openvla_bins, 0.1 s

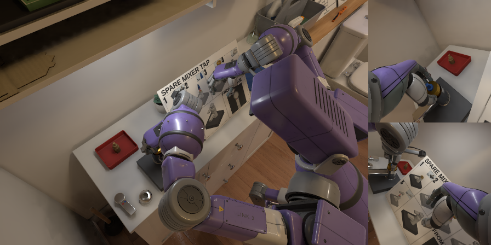R 136 -111 819, 1 58 82, -95 -25 20, 38, tips 15 20 125, 24 73 125, 6 73 126, -10 41 66. L -95 85 797, -2 57 82, 90 -34 27, 35, tips 15 -23 124, 24 -73 125, 6 -73 125, -11 -43 56. Camera 825, -2 -57 -82

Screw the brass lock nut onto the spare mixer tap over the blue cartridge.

128 128 128 128 128 128 101 128 128 128 128 128 128 128 128 128 128 128 128 128 128 128 128 133 131 54 128 126 128 128 129 128 128 129 128 128 128 128
